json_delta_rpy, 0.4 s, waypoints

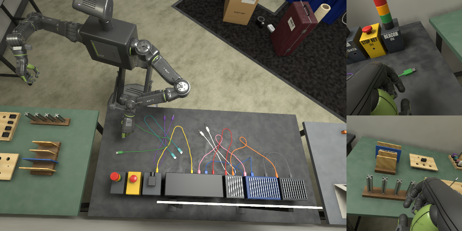R 361 -348 230, 4 38 -93, 100 -7 1, 4, tips 17 33 106, 18 61 108, 6 44 74, -10 40 66, -21 39 59. L 475 206 82, 16 -35 -92, -91 -41 0, 4, tips 17 -33 106, 18 -61 108, 6 -43 74, -10 -40 66, -22 -39 59. Base. Camera 779 559 1258, -40 -6 -92, -28 96 6

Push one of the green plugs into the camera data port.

{"right": {"position": {"x": -0.1, "y": 0.1, "z": 0.1}, "thumb": {"thumb_x": 0.0, "thumb_y": -0.1, "thumb_z": 0.0}, "index": {"index_x": -0.1, "index_y": 0.2, "index_z": 0.1}, "middle": {"middle_x": -0.1, "middle_y": 0.0, "middle_z": -0.1}, "ring": {"ring_x": -0.1, "ring_y": 0.2, "ring_z": -0.5}, "little": {"little_x": 0.2, "little_y": 0.0, "little_z": 0.1}}, "left": {"position": {"x": 75.1, "y": 39.5, "z": -23.7}, "thumb": {"thumb_x": -0.1, "thumb_y": -0.1, "thumb_z": 0.0}, "index": {"index_x": -0.2, "index_y": 0.1, "index_z": 0.1}, "middle": {"middle_x": 0.0, "middle_y": -0.1, "middle_z": 0.0}, "ring": {"ring_x": 0.0, "ring_y": 0.0, "ring_z": -0.2}, "little": {"little_x": 0.3, "little_y": -0.1, "little_z": -0.3}}, "base": {"forward": 0.0, "left": 0.2, "turn_left": 0.0}}
